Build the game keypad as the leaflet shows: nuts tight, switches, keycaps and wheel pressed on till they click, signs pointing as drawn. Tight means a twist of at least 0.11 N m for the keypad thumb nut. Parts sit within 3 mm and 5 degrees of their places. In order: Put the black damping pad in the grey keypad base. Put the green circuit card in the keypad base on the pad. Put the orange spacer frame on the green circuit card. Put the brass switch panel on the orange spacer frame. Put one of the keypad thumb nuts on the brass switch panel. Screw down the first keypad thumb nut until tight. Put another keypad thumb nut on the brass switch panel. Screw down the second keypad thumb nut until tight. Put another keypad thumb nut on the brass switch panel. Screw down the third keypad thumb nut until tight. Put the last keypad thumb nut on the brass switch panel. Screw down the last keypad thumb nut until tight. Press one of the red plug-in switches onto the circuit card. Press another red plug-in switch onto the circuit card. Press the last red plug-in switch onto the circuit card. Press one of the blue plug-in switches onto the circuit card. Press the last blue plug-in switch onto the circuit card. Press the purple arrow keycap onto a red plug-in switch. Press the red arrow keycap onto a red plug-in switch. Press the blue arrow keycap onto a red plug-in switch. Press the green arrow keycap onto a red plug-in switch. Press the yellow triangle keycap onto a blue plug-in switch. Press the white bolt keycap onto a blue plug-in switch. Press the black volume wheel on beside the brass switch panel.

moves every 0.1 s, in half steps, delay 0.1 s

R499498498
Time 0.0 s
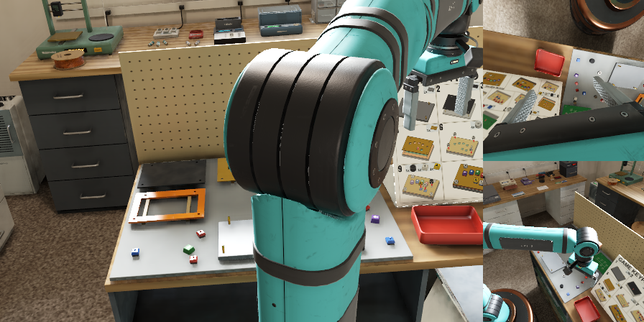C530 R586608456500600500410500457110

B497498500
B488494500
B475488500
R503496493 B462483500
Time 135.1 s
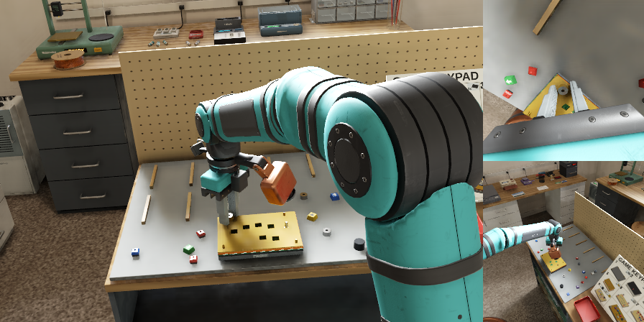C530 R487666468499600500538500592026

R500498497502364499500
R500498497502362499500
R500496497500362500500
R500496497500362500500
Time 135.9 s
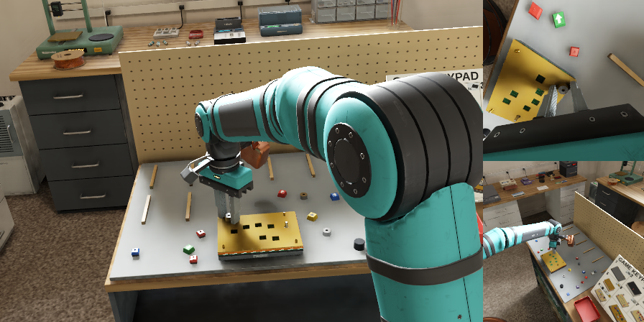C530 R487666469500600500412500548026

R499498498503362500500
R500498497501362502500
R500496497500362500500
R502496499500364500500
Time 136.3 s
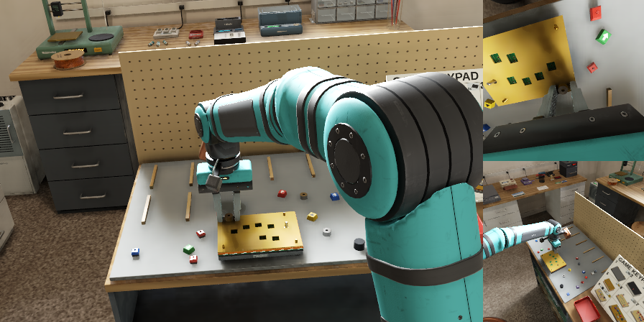C530 R487666469500600500403500477026

R502496499500364500500
R502498499501364502500
R502498499501364502500
R500498497500362500500
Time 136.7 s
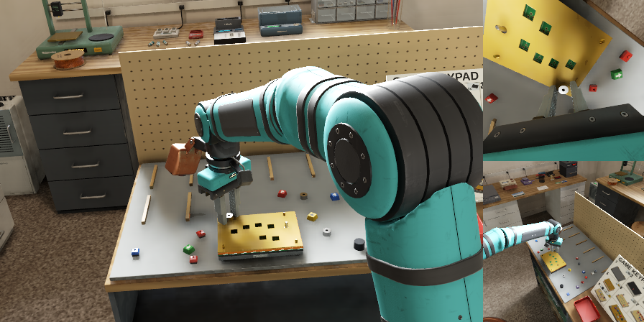C530 R487666469500600500442500418026

R502498499500362500500
R502498499500362500500
R502498499500364500500
R500498497500364500500
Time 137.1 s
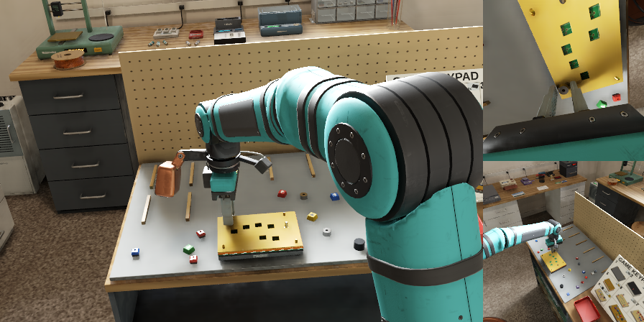C530 R487666469500600500503500400026

R500498497500364500500
R500498497500364500500
R500498497500362500500
R500498500500362500500
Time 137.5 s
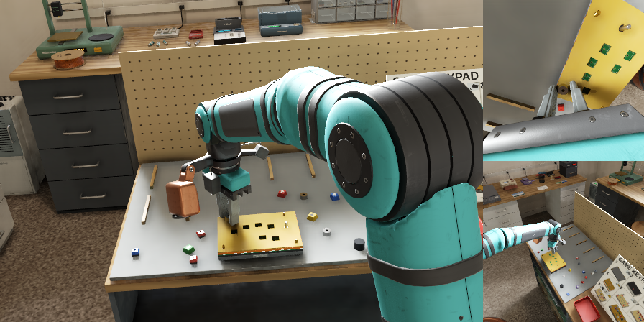C530 R487666468500600500575500434026

R500498500500362500500
R500498500500372500497
R502496499502392499500
R502496499502420499500
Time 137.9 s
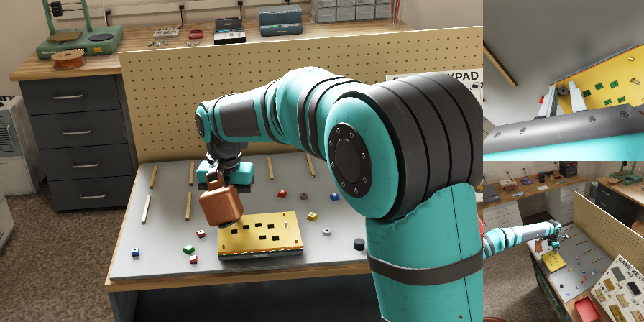C530 R487666468499600500600501497023

R502496499502452499500
hold
hold
R500498497500498500503
